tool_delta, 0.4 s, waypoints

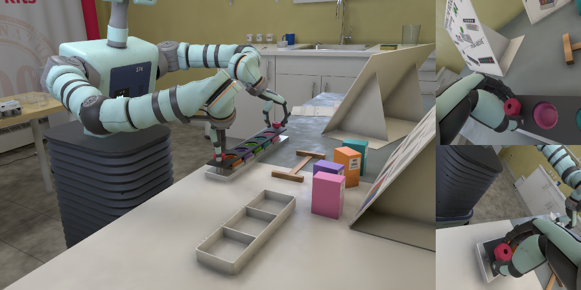R -11 324 838, 0 100 0, 6 0 100, 31, tips 12 18 104, 20 61 105, 5 62 105. L 165 325 1092, 0 100 1, -98 0 -20, 31, tips 13 -18 105, 20 -61 105, 6 -62 105. Base. Camera 384, -2 33 94, 100 5 0

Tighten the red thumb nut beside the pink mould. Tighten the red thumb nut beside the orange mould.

R501500500500500541479t500506500i500495500m500495500 L499500501499500542492t500494500i499504500m500502500 B500500500
